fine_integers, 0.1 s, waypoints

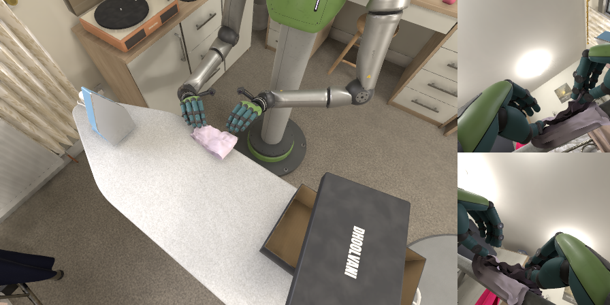R 554 -111 912, 67 73 -17, 6 17 98, 0, tips 15 39 125, 22 51 126, 4 48 126, -13 47 121, -28 49 110. L 518 -18 911, 97 -10 -23, -24 0 -97, 15, tips 15 -32 124, 21 -62 125, 4 -62 125, -12 -63 122, -28 -65 109. Camera 900 217 1588, -39 -25 -89, -51 86 -2
55423,-11123,91169,6800,19620,16069,0,1506,3858,12530,2187,5098,12587,404,4795,12585,-1270,4671,12138,-2808,4875,10950,51849,-1785,91109,-13424,14560,-11738,1544,1537,-3165,12417,2130,-6172,12531,384,-6247,12528,-1246,-6276,12158,-2759,-6474,10888

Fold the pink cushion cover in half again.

55367,-11208,91105,6733,19606,16090,0,1634,5593,11917,2015,4022,12192,439,4383,12382,-1266,4758,12157,-2793,4925,10948,51899,-1872,91225,-13443,14461,-11892,1528,1534,-3129,12416,2139,-6218,12531,386,-6254,12526,-1254,-6200,12137,-2764,-6479,10885
